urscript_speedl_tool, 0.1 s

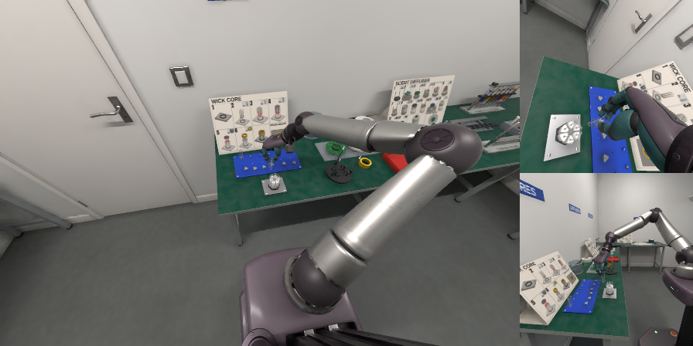R 50 574 531, 2 100 1, -94 2 34, 8, tips 14 35 125, 24 57 126, 6 60 126, -10 41 61, -21 40 55. Base. Head -9 52. Camera 1517, 0 78 62, 100 0 0

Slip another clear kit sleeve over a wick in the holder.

speedl(in_tool([0.084, -0.030, 0.009, -0.02, -0.02, -0.72]), a=5)
rq_move(255)
set_thumb([0.000, 0.000, 0.000])
set_index([0.000, 0.000, 0.000])
set_middle([0.000, 0.000, 0.000])
set_ring([0.000, 0.000, 0.000])
set_little([0.000, 0.000, 0.000])
set_base([0.000, 0.000, 0.00])
set_head([0.00, 0.00])
